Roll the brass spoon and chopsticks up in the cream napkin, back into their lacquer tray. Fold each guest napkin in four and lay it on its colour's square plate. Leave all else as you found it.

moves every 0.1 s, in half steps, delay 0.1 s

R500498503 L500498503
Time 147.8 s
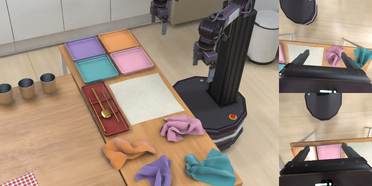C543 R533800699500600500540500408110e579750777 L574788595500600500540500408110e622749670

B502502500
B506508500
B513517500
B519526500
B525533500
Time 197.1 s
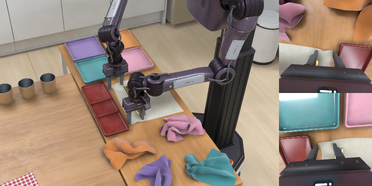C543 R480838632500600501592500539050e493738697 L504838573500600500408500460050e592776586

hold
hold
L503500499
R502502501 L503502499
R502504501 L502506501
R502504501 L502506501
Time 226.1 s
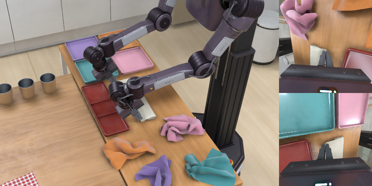C543 R480835634543588519581453535002e532768670 L508836574544588518419547465002e571769586

hold
hold
R497498501 L498498499
R488492497498500504500 L489492495499500502500
R478484490498500505500 L479486489499500506500
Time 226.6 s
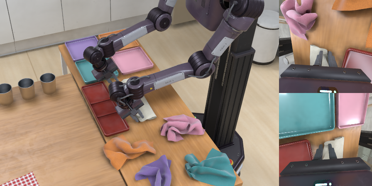C543 R480835634543588519581453535018e532768669 L508836574544588518419547465018e570769586

R474474484496500509500 L472476484498500510500
R477468483494500515500 L473468482494500515500
R489464484490500522500 L484462482490500522500
R501464487488500527500 L496460485488500527500
R510466487487500529500 L502460486487500529500
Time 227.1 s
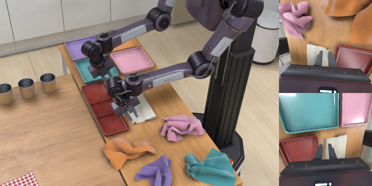C543 R473828630533593514586464537018e533769670 L501829569533593514414536463018e571769585

R518472484489500526540 L507462484489500526500
R532482477493500516540 L512470483493500516500
R542492473496502509540 L516478483496500509500
R548500471497502507540 L520482485497500507500
R550506470497502507538 L524484484498500505500
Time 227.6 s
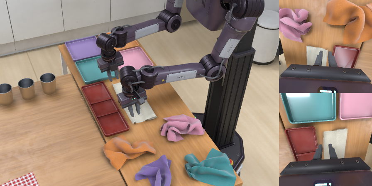C543 R480822624513599506591485538028e545774675 L503820565514599506409515461018e583774587

R551506472498502505500 L526486485498500505500
R549506473498502505500 L524486484498500505500
R548506471498500505500 L522488484498500505500
R548506471498500505500 L522488484498500505500
R549504473497502507500 L524486484497500507500
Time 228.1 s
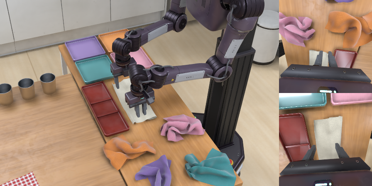C543 R493824616507600503592492538066e552776679 L510817560508600503408508461018e589776589

R548504475497502507500 L524484484497500507500
R550506476498502505500 L523484486498500505500
R546506474496502505500 L521484487498500505500
R535504480 L517488490
R525502489499500502500 L513492495499500502500
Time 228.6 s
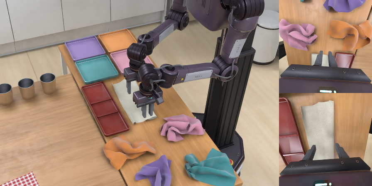C543 R506826608501600501593499536066e555776684 L516813556501600501408502461018e596777591

R512502497499500502500 L505494498499500502500
hold
R501498503 L501500503
hold
hold
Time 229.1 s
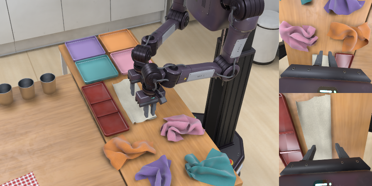C543 R509826606500600500593500536066e555777685 L517812555500600500408500461018e597777592

hold
hold
L501498503
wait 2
R502508501
R504520502
R505528502
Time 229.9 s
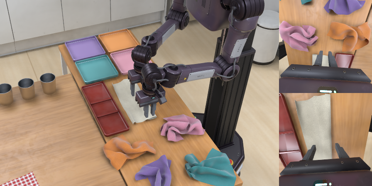C543 R510828606500600500593500536066e555777684 L517812555500600500408500461018e597777592

R505534502500498500500
R504536502
R503536503
R501528503
R500516500
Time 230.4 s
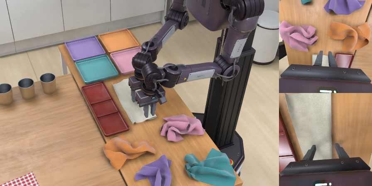C543 R510837607500600500593500537066e555777685 L517812555500600500408500461018e597777592

R500506500
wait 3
R501500503
hold
R502502501
R502502501
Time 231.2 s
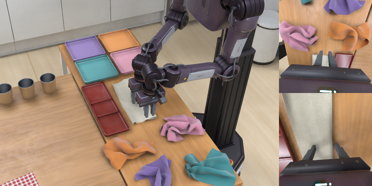C543 R510839607500600500593500537066e555777685 L517812555500600500408500461018e597777592

R502500501500500500497
R499502502
hold
R497500501
R497500501500500500497
hold
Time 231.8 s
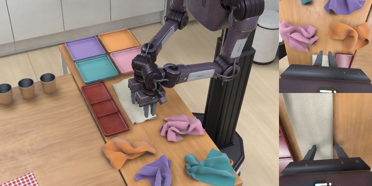C543 R510839606500600500593500537061e554777685 L517812555500600500408500461018e597777592

R498500499500500500497
hold
R497500501500500500497
R497500501
R497500501500500500497
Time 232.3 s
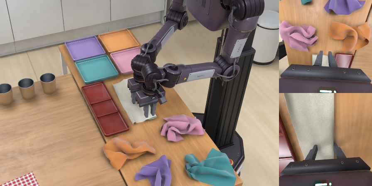C543 R509839606499600500593500537055e554776685 L517812555500600500408500461018e597777591

hold
R500500500501500498497
hold
R502502501500500500497
hold
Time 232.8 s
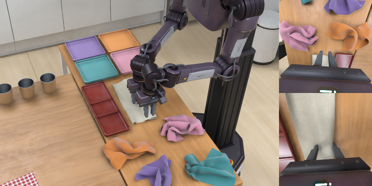C543 R509839606500600501593500537046e554776684 L517812555500600500408500461018e597777592

R501500503500500500497
hold
R502502501500500500497
hold
R501500503500500500497
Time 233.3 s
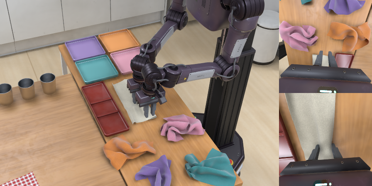C543 R509839606499600500593500537040e553776684 L517812555500600500408500461018e597777592

hold
R502502501498500499497
hold
R504500502501500498497
hold
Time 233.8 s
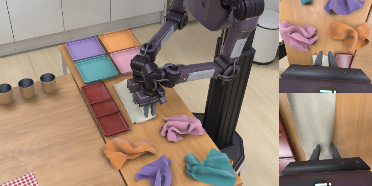C543 R509839606500600500593500537032e554776684 L517812555500600500408500461018e597777592

R501500503500500500497
R501502503
R502500501500500500497
hold
R502502501500500500497
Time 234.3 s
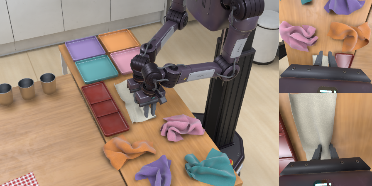C543 R509839606500600500593500537026e554776684 L517812555500600500408500461018e597777592

hold
R501500503500500500497
hold
R501500503500500500497
hold
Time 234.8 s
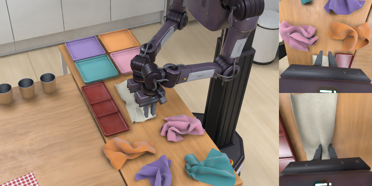C543 R509839606500600500593500537021e554776684 L517812555500600500408500461018e597777592

R502502501501500498497
hold
R504500502500500500497
hold
R501500503500500500497
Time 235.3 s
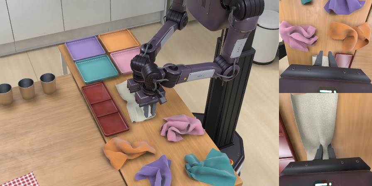C543 R509839606500600500593500536015e554776684 L517812555500600500408500461018e597777592

hold
R501502503500500500497
hold
R502500501500500500497
hold
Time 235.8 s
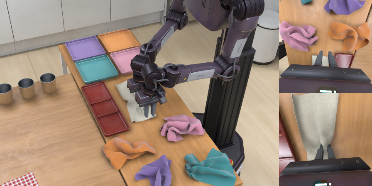C543 R509839606500600500593500537013e554776684 L517812555500600500408500461018e597777592

hold
hold
R500492500
R498482499
R496472498
R496466498500500500497
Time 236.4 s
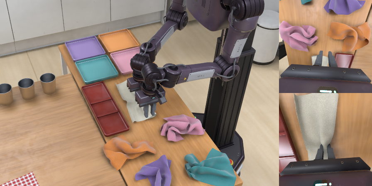C543 R508837606500600500593500536012e554776684 L517812555500600500408500461018e597777592

R492464499
R489466500
R487468499
R483468499500498500500
R479470497
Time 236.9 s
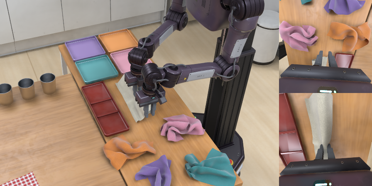C543 R505828605500600500593500537012e553776682 L517812555500600500408500461018e597777592

R478472495
R479472497
R480474500500498500500
R485478500
R489484500
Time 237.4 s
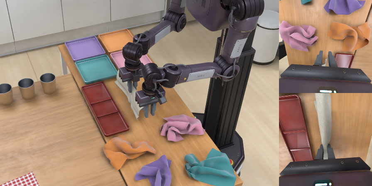C543 R499821604500600500592500538012e551775678 L517812555500600500408500461018e597777592

hold
hold
hold
hold
hold
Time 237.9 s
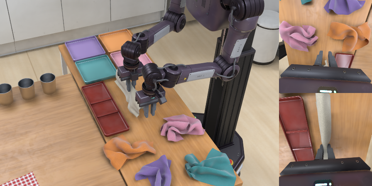C543 R498820604500600500592500538012e550775677 L517812555500600500408500461018e597777592

hold
hold
hold
hold
hold
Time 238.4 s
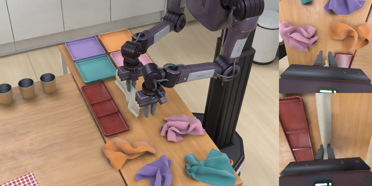C543 R498820604500600500592500538012e550775677 L517812555500600500408500461018e597777592

hold
hold
R502496501
hold
hold
R501498503
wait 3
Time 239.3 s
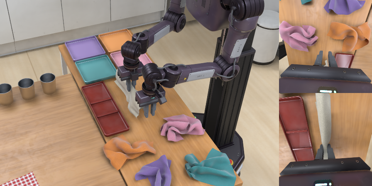C543 R498820604500600500592500538012e550775677 L517812555500600500408500461018e597777592

R495502498497500503500
R485504494496500505500
R475506491497500507500
R470508489495500511500
R466508487494500513500
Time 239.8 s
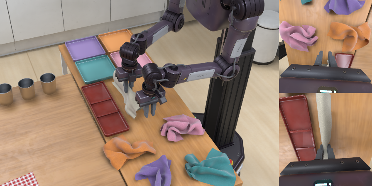C543 R494821602496600498592505538012e548775677 L517812555500600500408500461018e597777592

R467510490494500513500
R470510489494500515500
R472510490493500516500
R472506490492500518500
R474506491489500519500
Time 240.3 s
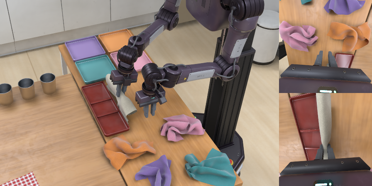C543 R485825598482598492591520537012e542774680 L517812555500600500408500461018e597777592

R474508491489500521500
R475508491490500522500
R477508492491500520500
R477506492491500520500
R478506490490500522500
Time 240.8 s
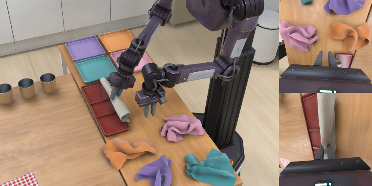C543 R478827595463592484585540535011e534773687 L517812555500600500408500461018e597777592

R480506491490500522500
R482508492491500520500
R482506492491500520500
R484504493490500522500
R485504494490498522500
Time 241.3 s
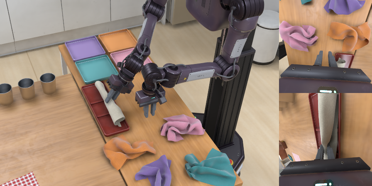C543 R472830593446581477575559531011e526769691 L517812555500600500408500461018e597777592

R485508495491500520500
R483508495489500519500e494498489
R487506494493500516500
R493504497495500511500
R496500498
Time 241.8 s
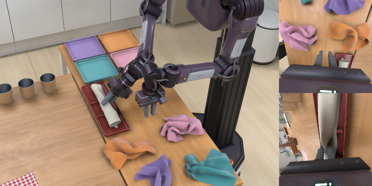C543 R468832591433568471563573526011e522767690 L517812555500600500408500461018e597777592

R502498501499500502500
R502498501
hold
hold
R504500502
R505504502
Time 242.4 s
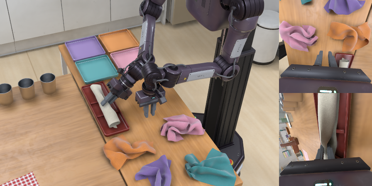C543 R467833591432567470562574525011e522767689 L517812555500600500408500461018e597777592

hold
R504500502500500500514
hold
hold
hold
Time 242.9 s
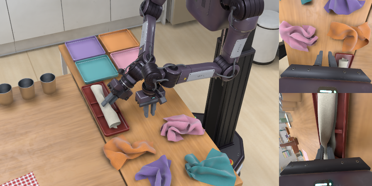C543 R468833591432567471562574525012e522767689 L517812555500600500408500461018e597777592

R501498503
hold
hold
hold
R511490505
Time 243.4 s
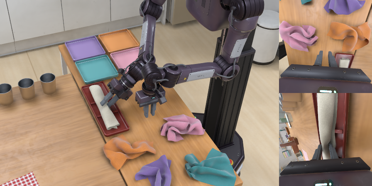C543 R468833591432567470562574525025e522767689 L517812555500600500408500461018e597777592

R519480511
R528470516
R532466521
R531466529500502496500
R526470535502504490500
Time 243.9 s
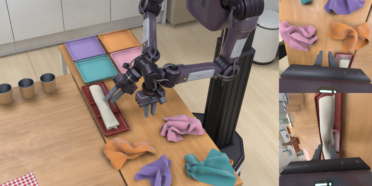C543 R475827595433568470563574525025e521767694 L517812555500600500408500461018e597777592

R524472541502504486500
R523474543503506484500
R522474545504506482500
R521474546504506482500
R521476546503506484500
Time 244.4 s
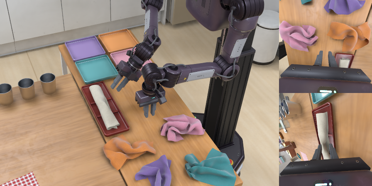C543 R481819606442578475574563524025e525767706 L517812555500600500408500461018e597777592

R521474542503506484500
R521474542505506485500
R521476542505506485500
R520474544503504484500 L502500501
R523474543503504484500
